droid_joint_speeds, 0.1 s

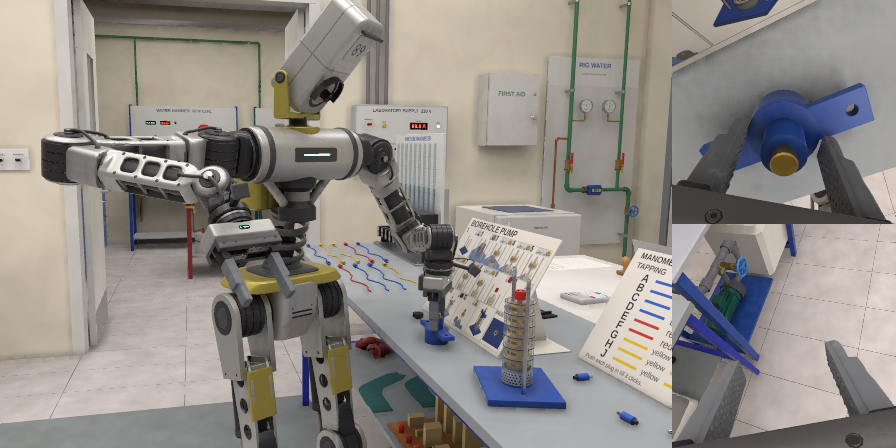R joints 75 90 -86 128 47 -48 -126, 454 -360 257, 72 1 -69, 1 -100 0, 65. L joints -12 39 -15 129 34 -101 -118, 261 253 49, 0 0 -100, 47 -88 0, 57. Torso joints 478. Base. Camera 1182 -833 476, -76 63 -13, 64 77 1

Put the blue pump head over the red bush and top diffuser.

[0.00, 0.00, 0.00, 0.00, 0.00, 0.00, 0.00, 0.41, 0.00, 0.00, 0.00, 0.00, 0.00, 0.00, 0.00, 0.80, 0.000, 0.000, 0.000, 0.00]
